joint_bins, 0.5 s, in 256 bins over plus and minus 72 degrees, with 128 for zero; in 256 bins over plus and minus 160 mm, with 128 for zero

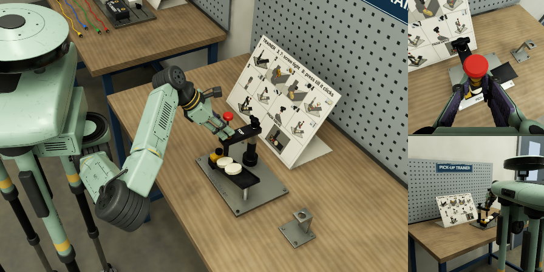R joints 73 109 -50 135 -86 89 70, 630 17 207, 64 0 -77, 0 -100 -1, 23. Torso joints 602. Base. Camera 469 -876 1037, 8 72 -69, 99 -10 1

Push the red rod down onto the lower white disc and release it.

128 128 128 128 128 128 128 94 128 128 128 128
